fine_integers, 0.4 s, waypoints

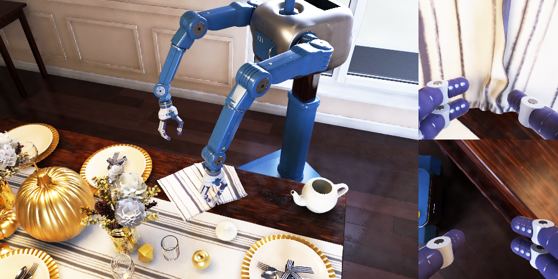R 599 -107 67, 0 34 -94, 99 10 4, 44, tips 0 -32 145, 12 30 146, -12 30 146. L 586 293 39, 1 0 -100, -100 0 -1, 36, tips 0 27 146, 12 -26 146, -12 -26 146. Camera 1003 1125 1220, -32 -66 -68, -89 46 -2
59885,-10659,6719,-19287,-21433,-3837,4442,0,-3157,14510,1152,2999,14605,-1151,2990,14630,58625,29297,3907,-22145,22182,-213,3636,0,2726,14555,1151,-2638,14633,-1151,-2602,14644

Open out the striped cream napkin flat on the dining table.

59886,-10646,6704,-19293,-21431,-3847,4459,0,-3167,14506,1151,3009,14599,-1152,3005,14626,58665,23767,5850,-22136,22193,-201,3650,0,2816,14566,1152,-2651,14627,-1152,-2596,14641
